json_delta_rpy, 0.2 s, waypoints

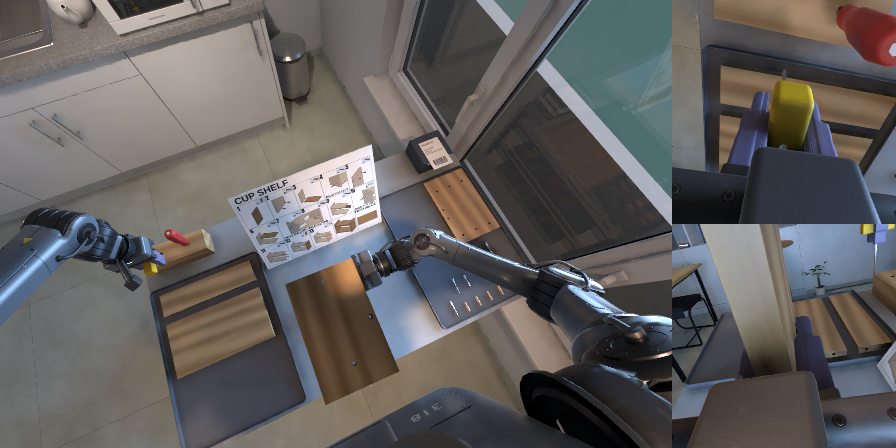R 301 -49 207, 3 100 2, 100 -3 1, 20. L 549 364 191, 0 0 -100, -1 -100 0, 26. Base. Camera 209 -21 959, 30 -13 -94, -40 -92 0

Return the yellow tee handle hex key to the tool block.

{"right": {"position": {"x": -23.2, "y": -11.8, "z": 0.1}, "rotation": {"roll": -0.2, "pitch": 0.6, "yaw": 0.0}, "grip": 0.00}, "left": {"position": {"x": -0.1, "y": 0.1, "z": 0.2}, "rotation": {"roll": 0.0, "pitch": 0.1, "yaw": -0.8}, "grip": 0.00}, "base": {"forward": 22.9, "left": 12.6, "turn_left": 0.0}}
